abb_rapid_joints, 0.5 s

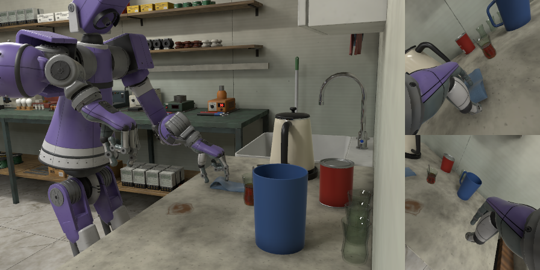R joints 86 95 -80 121 77 -49 19, 390 -371 205, 0 0 -100, 98 20 0, 11, tips 15 28 124, 15 65 125, 7 43 74, -10 40 66. L joints 25 23 -46 116 -11 -82 55, 424 73 31, 17 2 -99, -98 -9 -17, 35, tips 15 -12 124, 15 -81 126, 7 -44 74, -10 -40 66. Torso joints 527. Camera 888 -1010 415, -42 89 -20, 91 42 -4
T_ROB_R: MoveAbsJ [85.6,94.9,-80.2,120.6,77.5,-49.4,18.6], vmax, fine, tool0;
T_ROB_R: g_MoveTo 11.2;
T_ROB_R: Set_thumb [15.0,28.1,124.0];
T_ROB_R: Set_index [15.2,65.3,125.1];
T_ROB_R: Set_middle [6.5,43.2,74.2];
T_ROB_R: Set_ring [-9.9,40.5,65.7];
T_ROB_L: MoveAbsJ [24.9,22.6,-45.7,116.4,-11.3,-81.9,54.8], vmax, fine, tool0;
T_ROB_L: g_MoveTo 35.2;
T_ROB_L: Set_thumb [14.7,-12.2,124.4];
T_ROB_L: Set_index [15.1,-81.2,125.7];
T_ROB_L: Set_middle [6.5,-43.6,74.2];
T_ROB_L: Set_ring [-9.8,-40.4,65.7];
Set_torso [527.2];

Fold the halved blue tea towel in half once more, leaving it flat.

T_ROB_R: MoveAbsJ [85.6,94.8,-80.2,120.5,77.5,-49.3,18.6], vmax, fine, tool0;
T_ROB_R: Set_thumb [15.0,28.2,124.0];
T_ROB_R: Set_index [14.3,65.7,124.9];
T_ROB_R: Set_middle [6.5,43.1,74.3];
T_ROB_R: Set_ring [-9.9,40.8,66.1];
T_ROB_L: MoveAbsJ [24.6,22.3,-45.7,114.7,-11.0,-80.6,55.1], vmax, fine, tool0;
T_ROB_L: g_MoveTo 35.1;
T_ROB_L: Set_thumb [14.8,-12.8,124.4];
T_ROB_L: Set_index [15.2,-81.3,125.7];
T_ROB_L: Set_middle [6.5,-43.6,73.4];
T_ROB_L: Set_ring [-9.8,-40.5,65.3];
